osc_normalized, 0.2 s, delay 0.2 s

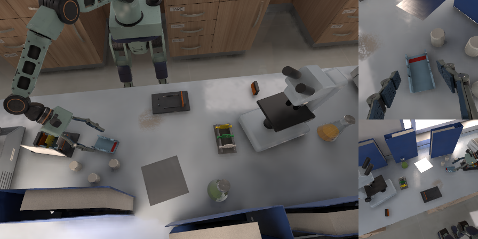R 672 -160 68, 25 63 -74, 93 -37 -1, 80. Base. Camera 996 169 831, -44 4 -90, 11 99 -1

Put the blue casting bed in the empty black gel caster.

[0.000, 0.000, 0.000, 0.000, 0.000, 0.000, -0.16, 0.000, 0.000, 0.000]
